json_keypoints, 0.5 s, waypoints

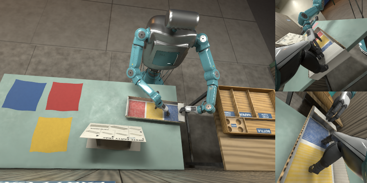R 551 -4 815, 7 -2 -100, 44 90 2, 96, tips 16 -9 122, 21 105 124, 4 107 125. L 563 180 869, -1 -14 -99, 8 99 -14, 32, tips 15 -23 124, 21 -70 125, 4 -71 125. Base. Camera 960 -376 2076, -42 11 -90, 0 99 13
{"right": {"points": [542.7, -1.8, 934.6, 525.4, -55.7, 814.0, 576.0, 48.6, 815.8], "thumb": [16.0, -9.0, 122.1], "index": [21.1, 105.5, 124.3], "middle": [4.3, 106.8, 124.6]}, "left": {"points": [565.0, 197.3, 988.1, 565.4, 206.2, 865.7, 561.3, 154.6, 873.1], "thumb": [15.2, -23.2, 124.1], "index": [21.1, -70.1, 125.3], "middle": [4.2, -70.8, 125.1]}, "base": [0.0, 0.0, 0.000]}

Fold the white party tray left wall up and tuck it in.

{"right": {"points": [542.1, -2.2, 918.0, 521.8, -59.4, 799.4, 572.0, 45.2, 797.1], "thumb": [16.2, -7.5, 122.8], "index": [21.0, 105.1, 124.0], "middle": [5.2, 101.8, 127.2]}, "left": {"points": [566.1, 197.2, 976.4, 566.6, 209.2, 854.1, 562.4, 156.8, 860.4], "thumb": [15.2, -22.5, 124.5], "index": [21.1, -71.1, 125.3], "middle": [3.5, -70.8, 126.2]}, "base": [0.0, -0.1, 0.000]}
